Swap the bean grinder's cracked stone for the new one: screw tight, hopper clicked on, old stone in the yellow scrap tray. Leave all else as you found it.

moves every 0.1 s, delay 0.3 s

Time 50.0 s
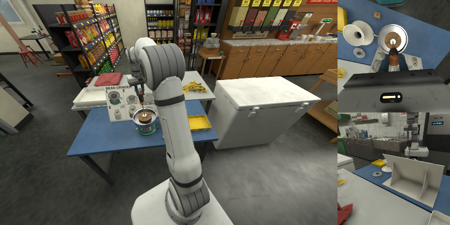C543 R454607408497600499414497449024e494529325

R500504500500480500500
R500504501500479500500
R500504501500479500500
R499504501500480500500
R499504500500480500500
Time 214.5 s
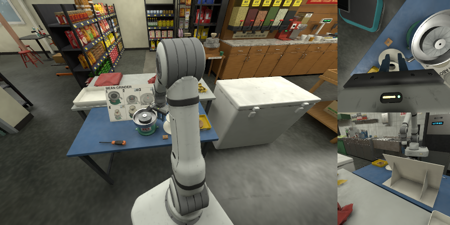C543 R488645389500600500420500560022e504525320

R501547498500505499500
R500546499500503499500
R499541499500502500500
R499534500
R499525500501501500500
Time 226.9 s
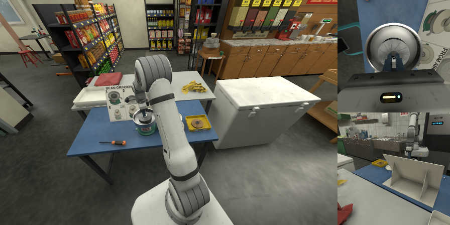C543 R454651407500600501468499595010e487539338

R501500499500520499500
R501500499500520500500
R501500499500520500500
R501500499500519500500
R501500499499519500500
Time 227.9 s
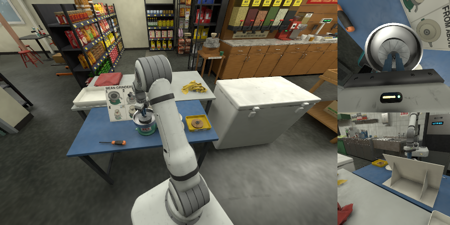C543 R454651407500600501540500592010e487539338

R501499498499518499500
R501499498499512500500
hold
hold
hold
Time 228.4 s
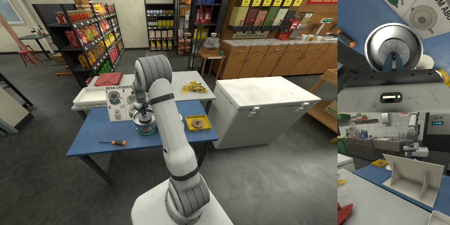C543 R454651407500600500565500576010e487540338

hold
R501499498500500500514
hold
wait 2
R500500500
hold
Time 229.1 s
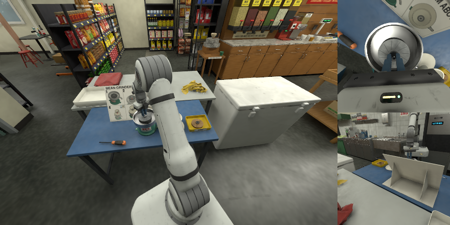C543 R454651407500600501566500575017e487539338

hold
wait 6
R501493500500500500540
R500486500
R497480497501498502500
R492479492502496504500
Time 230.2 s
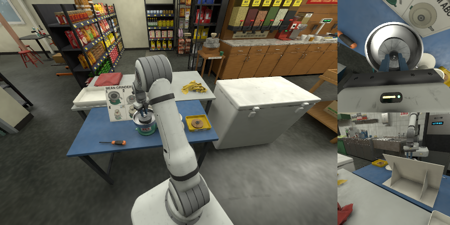C543 R454651407500600500566500575024e487539338

R483485485503493508500
R474493478505491512500
R470498475506490514500
R470498474506490514500
R471499475506490514500
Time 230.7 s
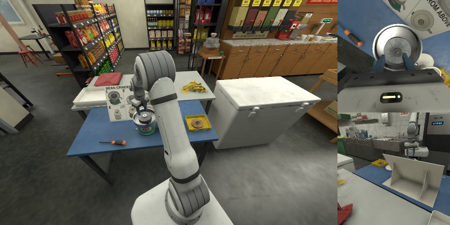C543 R451643404494600503562502578053e489535332

R473500476506490514500
R475499478505491513500
R478499479504492511500
R480499482504493510500
R481499483504493509500
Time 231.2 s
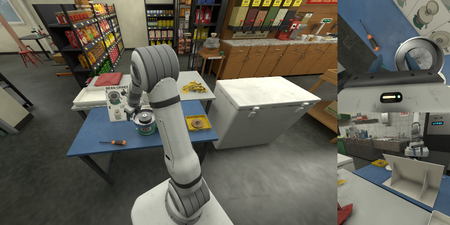C543 R436643392469594511546505588064e490529323

R482498485504494509500
R483497486504494509500
R484498486503494508500
R484499487503494508500
R485502487503495508500
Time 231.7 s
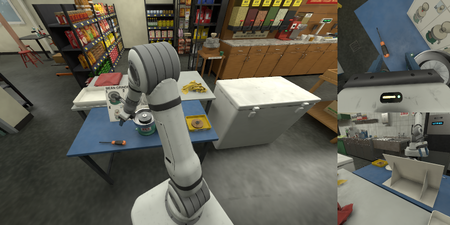C543 R425642383452587513534505594064e490527318

R485503488503495507500
R486504488503495507500
R486505488503495508500
R488507488502495508500
R489510489502495508500
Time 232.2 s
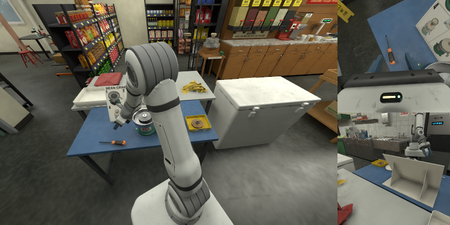C543 R417642376439578512524503597064e488527318

R488513490503495508500
R488517490503495509500
R488523490503495509500
R490530491502495509500
R493537493502496509500
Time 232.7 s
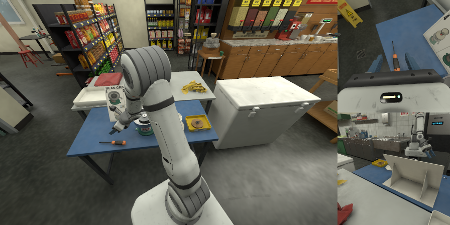C543 R410647370428569510515501599064e484530321

R496541496501497509500
R498538498501498508500
R498531499501499506500
R499523498500499504500
R499517498500499503500
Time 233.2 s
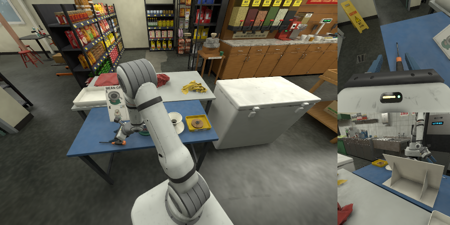C543 R406663367418556507508499600064e474543335

R500510499
hold
hold
hold
hold
